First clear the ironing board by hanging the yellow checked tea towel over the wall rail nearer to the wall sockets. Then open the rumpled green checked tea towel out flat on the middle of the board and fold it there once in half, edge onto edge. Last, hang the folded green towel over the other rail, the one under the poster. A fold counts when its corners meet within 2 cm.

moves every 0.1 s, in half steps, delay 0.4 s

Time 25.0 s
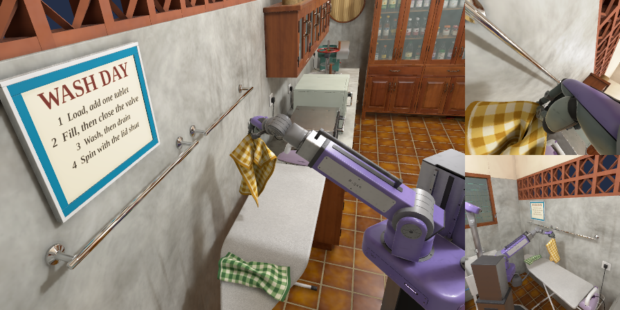C528 R508640550480585548467448578000t521551615i526564623m505551621r492529565l483531557e549624494

hold
hold
hold
hold
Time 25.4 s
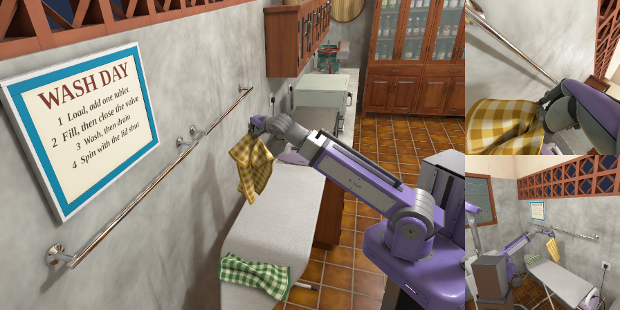C528 R508640550479585549466447578000t521551615i526564623m505551621r492529565l483531557e550624494

hold
hold
hold
hold
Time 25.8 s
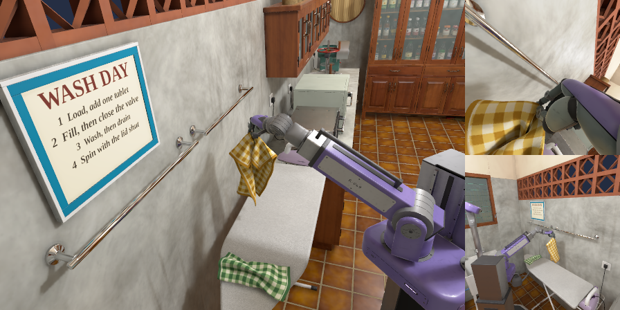C528 R508640550479585549467447578000t521551615i526564623m505551621r492529565l483531557e550624494

hold
hold
hold
hold
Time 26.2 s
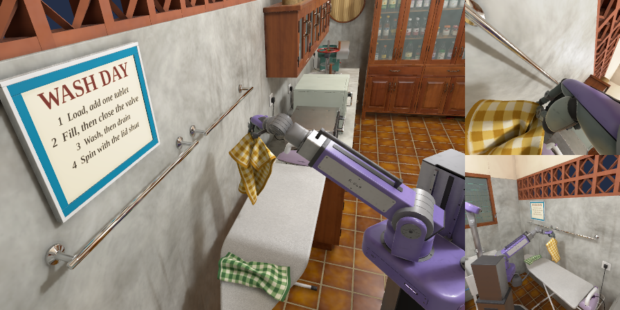C528 R508640550479585549467447578000t521551615i526564623m505551621r492529565l483531557e550624494

hold
hold
hold
hold
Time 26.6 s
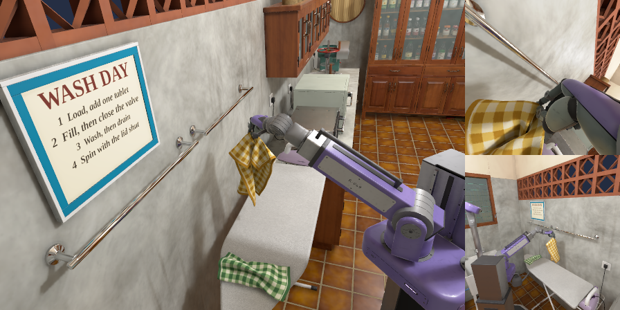C528 R508640550479585549467447578000t521551615i526564623m505551621r492529565l483531557e550624494

hold
hold
hold
hold
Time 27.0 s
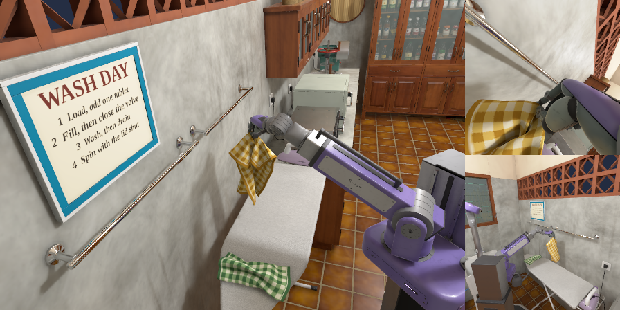C528 R508640550479585549467447578000t521551615i526564623m505551621r492529565l483531557e550624494

hold
hold
hold
hold
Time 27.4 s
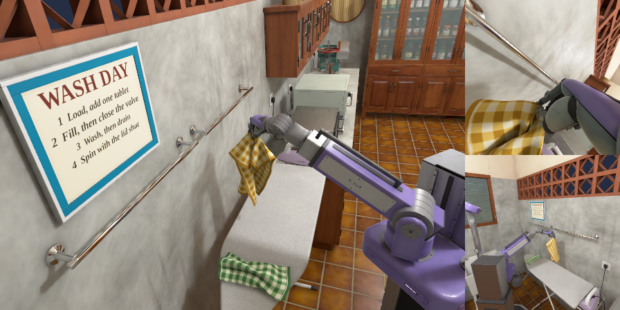C528 R508640550479585549467447578000t521551615i526564623m505551621r492529565l483531557e550624494

hold
hold
hold
hold
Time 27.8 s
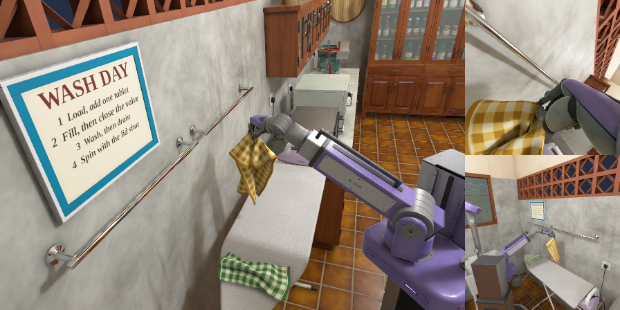C528 R508640550479585549467447578000t521551615i526564623m505551621r492529565l483531557e550624494

hold
hold
hold
hold
